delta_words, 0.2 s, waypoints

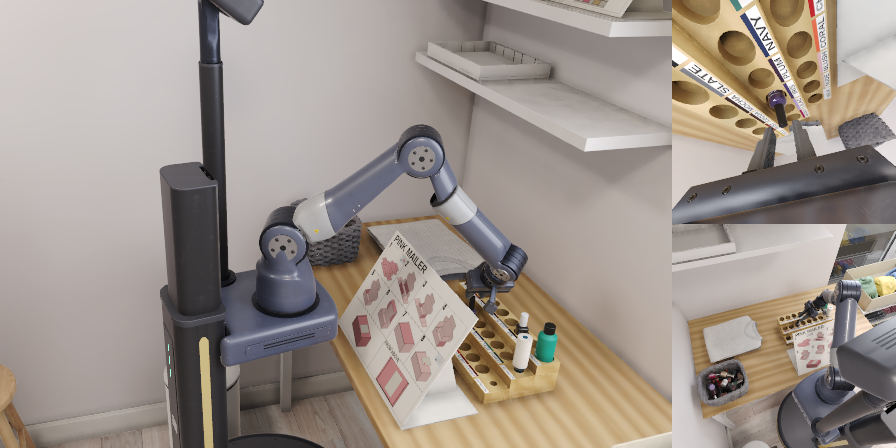R 401 901 1480, -12 77 63, -99 -3 -14, 26. Base. Camera 1034, 2 44 90, 100 -4 0

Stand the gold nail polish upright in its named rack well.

R up 25 near 5 tipaway 0 B500500500
